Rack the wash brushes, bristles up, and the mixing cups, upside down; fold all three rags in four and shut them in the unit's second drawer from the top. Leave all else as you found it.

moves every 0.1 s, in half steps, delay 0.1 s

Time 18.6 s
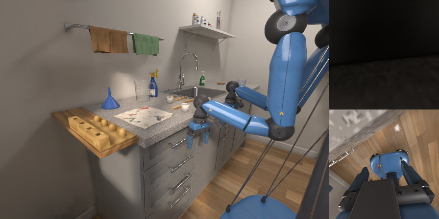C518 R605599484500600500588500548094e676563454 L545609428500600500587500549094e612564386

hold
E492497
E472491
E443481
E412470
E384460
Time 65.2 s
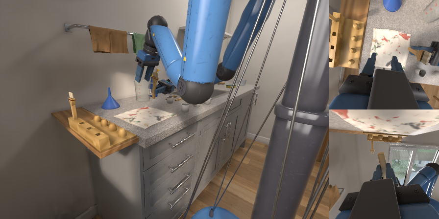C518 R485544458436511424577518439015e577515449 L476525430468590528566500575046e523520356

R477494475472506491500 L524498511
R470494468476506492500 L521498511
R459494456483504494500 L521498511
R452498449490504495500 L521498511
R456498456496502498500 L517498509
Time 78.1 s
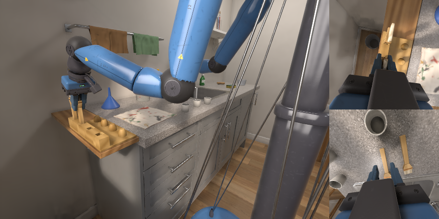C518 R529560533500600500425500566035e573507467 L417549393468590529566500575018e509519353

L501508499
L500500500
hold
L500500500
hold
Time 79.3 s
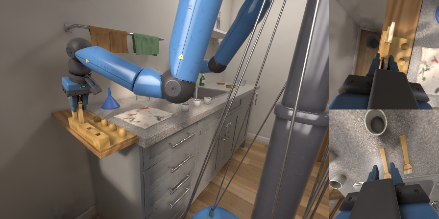C518 R529560533500600500425500566035e573507467 L417550393468590529566500575040e510519353

L501498499
hold
R500504500 L504494496
R501512501 L509486492
R501522501 L517476486499502499500
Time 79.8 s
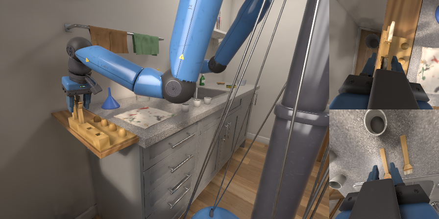C518 R529561533500600500425500566035e573507467 L418549392468590529566500575046e510519353

R500532503 L523466481
R501536501 L525456479
R501534501 L523452484
R501532501 L519452488
R501526501 L517452489499500499500
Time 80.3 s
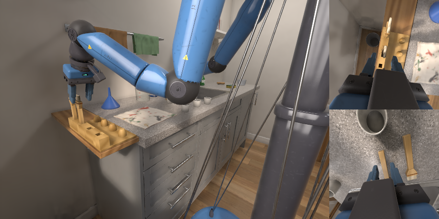C518 R529571534500600499425501566035e573506468 L424536387468591528567500574046e512519352

R501520501 L513460493
R500514500 L509472497
R500506500 L503484500
hold
L500500500
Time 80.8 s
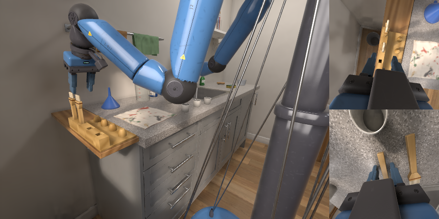C518 R529574534500600500425500566035e573506468 L426530386469591528567500574046e510519352

R500500500500500500465
hold
hold
hold
hold
hold
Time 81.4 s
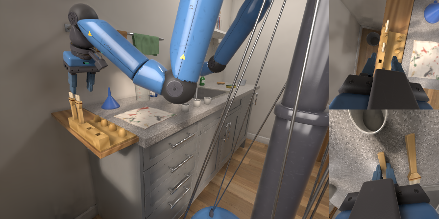C518 R529574534500600500425501566015e573506468 L426530386469591528567500574046e510519352

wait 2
R500482500 L504498502
R500464497500502500500 L508498506
R499448493497506500500 L512498510
R495438489494508503500 L517498512
R491448481490514504500 L518496513
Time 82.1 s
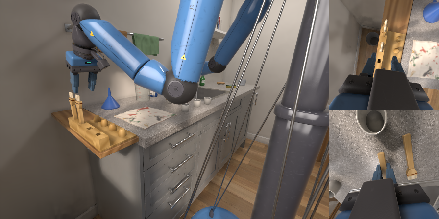C518 R529566533500600499427501569015e573507467 L428530388469591528567500574046e512519352

R489466474487520504500 L518498513
R485480470484526504500 L518498513
R483488467483530505500 L518498513
R484490466483530505500 L517498515
R484492466483530505500 L517500515
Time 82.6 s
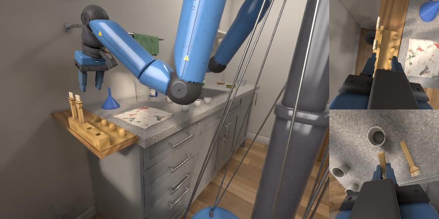C518 R526558527495599488442507581015e573507467 L433529391469591528567500574046e514519352

R483494467481530507500 L518498513
R483494467481530507500 L519498512
R483492467483530505500 L519498515
R483494464483530505500 L517498515
R481494463481530507500 L517498515
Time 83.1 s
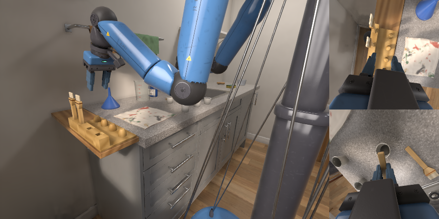C518 R520556516483595473470521593015e574508465 L438529396469591528567500574046e517520352

R481492466483530508500 L517498512
R483492467483530508500 L517498512
R483490467481530507500 L518498513
R483492467483530505500 L519498515
R481492468483530505500 L517498515
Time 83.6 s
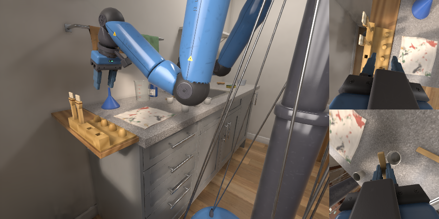C518 R516554508470589465493534594015e577511461 L442528399469591528567500574046e519520352

R483492467481530507500 L517498515
R483494467481530507500 L518498513
R481494468483530505500 L518498513
R481490468484530507500 L518498513
R481492468483532508500 L517498515
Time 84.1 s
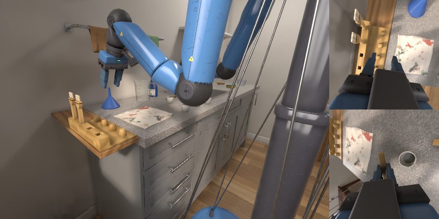C518 R511553499455581462518549585015e581514454 L447528403469591528567500574046e521520351

R481494468481530507500 L517498515
R480492470483530505500 L518496513
R481492471483530505500 L518496513
R482492470483528505500 L517498515
R484492471480528505500 L517500515
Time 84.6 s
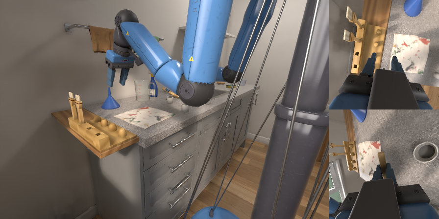C518 R505550489439571466539565565015e587518443 L452527408469591528567500574046e522520351

R485494473479524501500 L518498513
R485494476476520498500 L518498513
R487496477473516495500 L518500516
R487498477471512492500 L516500517
R488498478468508489500 L517498515
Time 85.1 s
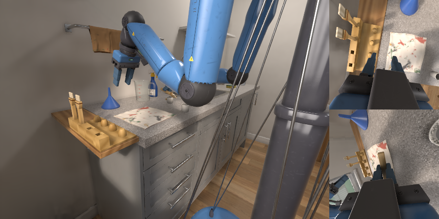C518 R501549482433565464552576540015e589519441 L457527412469591528567500574046e523520351

R486496480468506489500 L518498516
R488496478468506489500 L518498513
R488496478466506488500 L518498513
R488496478466506488500 L518498513
R488496478468508489500 L517498515
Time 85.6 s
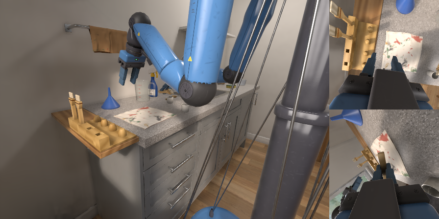C518 R497548476438558448563577511015e584517445 L462527416469591528567500574046e523520351

R488496478468508489500 L517496515
R488494478468506489500 L518496513
R488494478468506489500 L518498513
R488494481468508489500 L517498515
R488494481468508489500 L518498513
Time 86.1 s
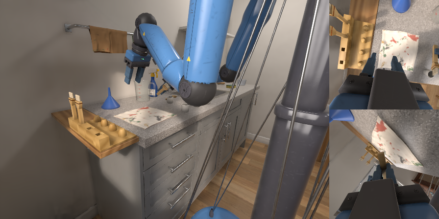C518 R494547470440547436571569484015e582516447 L466526420469591528567500574046e523520352

R488494481466506491500 L518496513
R486494480466506491500 L518496513
R485492481466508488500 L517498515
R485494481466508488500 L517498515
R486494480468506489500 L518498513
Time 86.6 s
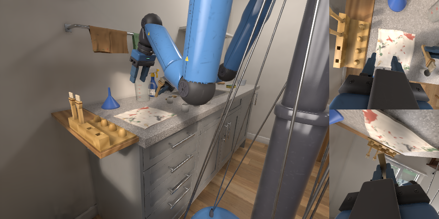C518 R490545465439532427576551459015e579515449 L471526424469591528567500574046e523520354

R488492481468506489500 L518498513
R488492481468508489500 L518498513
R486494483468508489500 L518498513
R485494481468506489500 L518498513
R485492481468506489500 L517498515
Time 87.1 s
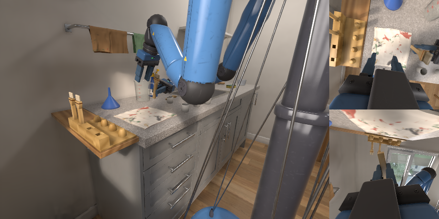C518 R487544460437517424577529443015e578515449 L476525428469591528567500574046e523520355

R484494480468508489500 L517498515
R478494474472506491500 L517498515
R470494465478504491500 L517500512
R459496456485504495500 L517500512
R453498451489504497500 L515498513
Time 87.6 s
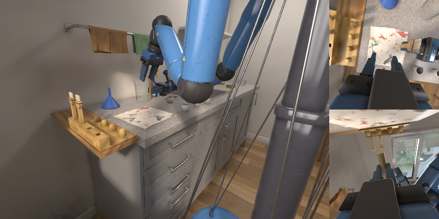C518 R480542452434502425575503434015e576515446 L481525432469591528567500574046e523520357

R460498455 L514498512
R473498468 L510498507
R486500485 L504498504
R496500496
hold
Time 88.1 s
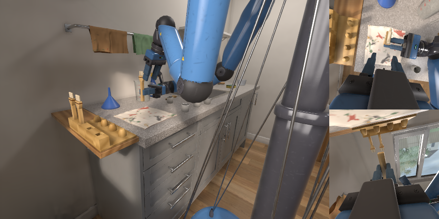C518 R472542443433500426574500433015e573515444 L483525434469591528567500574046e523520358

hold
L496502504500500500503
L488506511
L480508519
L471510525500500500497
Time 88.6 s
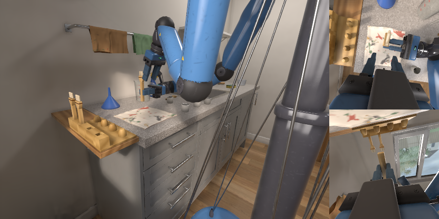C518 R472542443433500426574500433015e573515444 L481525436469591528567500574046e522519360

L469512529
L471512527501500501492
L471514527
L472514526
L478510521
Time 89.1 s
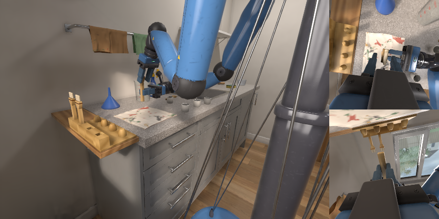C518 R472542443433500426574500433015e573515444 L474529443469591528567500574041e519518365

L485504514
L493502507
hold
hold
hold
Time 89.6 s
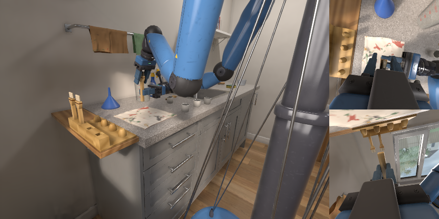C518 R472542443433500426574500433015e573515444 L470530447469591528567500574041e517518367

hold
L500500500500502500460
hold
hold
hold
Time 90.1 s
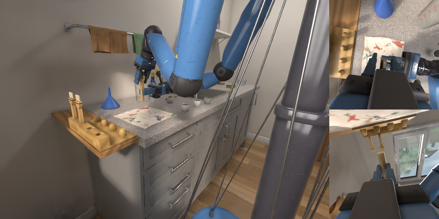C518 R472542443433500426574500433015e573515444 L470531447469591529568500574034e517518367

hold
hold
hold
hold
R500498500500500500520
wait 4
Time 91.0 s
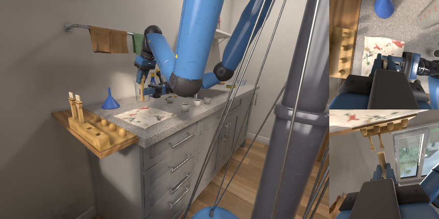C518 R472542443433500426574500433022e574515444 L470530447469591529568500574018e517518367

hold
hold
hold
R505500506 L499498499
R515502516 L497498494
R529502531503498500500 L492498488
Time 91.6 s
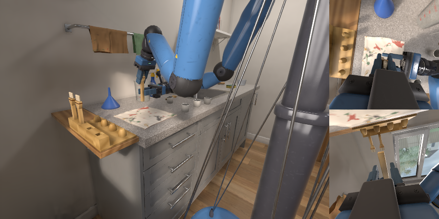C518 R472542444433500426574500433035e574515445 L470530446469591529568500574018e517518367

R543502545507498502500 L486498483
R544500547513498505500 L484498480
R537500539518496508500 L485500478
R527502529524494508500 L485500478
R519504523528494509500 L484500480500498500500
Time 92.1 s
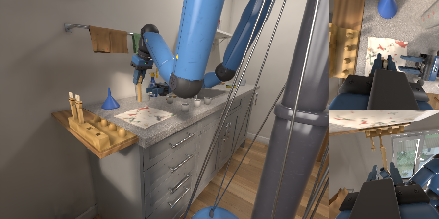C518 R483543455435506425576511435035e577515448 L466530441469591529568500574018e517518364

R514506520532494511500 L484500480
R514506520532492511500 L485500478
R515506519532492511500 L485500478
R515506519532492511500 L486498480
R515506516532492511500 L486498480
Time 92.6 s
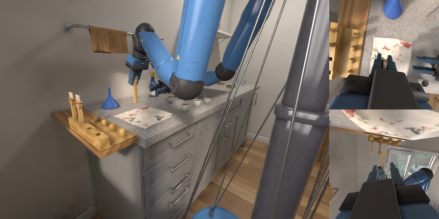C518 R486544460438520424577534446035e578515449 L462530436469591528567500574018e517519362

R515506516532494511500 L485500478
R518506516532494511500 L487502477
R516504517534492512500 L488500476
R515504519534492512500 L487500477
R512506519532494511500 L485500478
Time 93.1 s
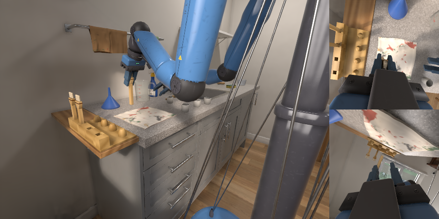C518 R491546465440536429575557466035e580516448 L458530430469591528567500574018e518519359

R514506520532494511500 L485500478
R514504520532494511500 L487500477
R514504520532492511500 L487500477
R514504520532492511500 L487498477
R514504520532494511500 L487500477
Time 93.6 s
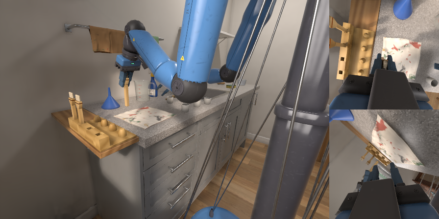C518 R495547472439551440568573494035e583517446 L454531423469591528567500574018e518520356

R514504520532494511500 L487500477
R514504520532492511500 L487500477
R512506522532494511500 L488500478
R511504523534494512500 L488500478
R512502522534492512500 L488502478
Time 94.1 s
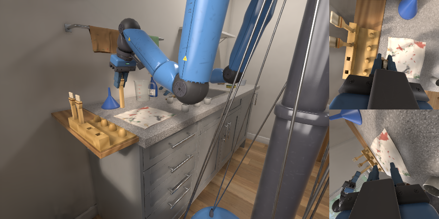C518 R498549478436561454559578522035e587518443 L450531417469591528567500574018e519520354

R512502522532492511500 L487502477
R512502522531492509500 L487500477
R513502523528490509500 L489498477
R512502524525484506500 L489500477
R509504527524480502500 L487500477
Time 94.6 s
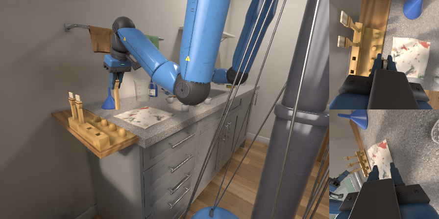C518 R502549484433566466547573549035e589519441 L447531410469591528567500574018e520520353

R506506530521476499500 L485500478
R506506530518472499500 L487500477
R508506531517470498500 L487500477
R508504531517470495500 L487500477
R506504533517470495500 L487500477
